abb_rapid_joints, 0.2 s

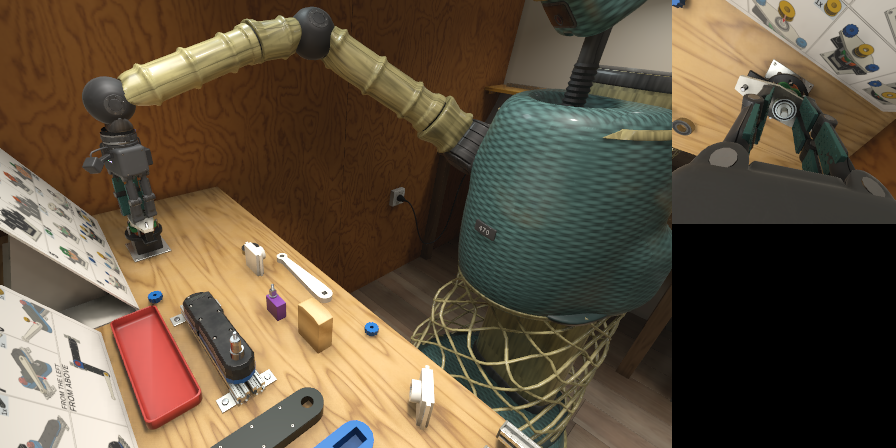R joints 127 26 32 68 -43 -72 -13, 925 -317 108, 0 -1 -100, 50 -86 1, 37. Torso joints 454. Base. Camera 814 501 485, -37 -79 -49, -92 40 4
MoveAbsJ [126.6,25.5,31.7,68.1,-42.7,-72.0,-13.1], vmax, fine, tool0;
g_MoveTo 37.0;
Set_torso [454.2];
Set_base [0.0,0.0,0.0];

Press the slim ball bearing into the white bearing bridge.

MoveAbsJ [126.8,25.4,31.7,67.7,-42.6,-72.4,-13.3], vmax, fine, tool0;
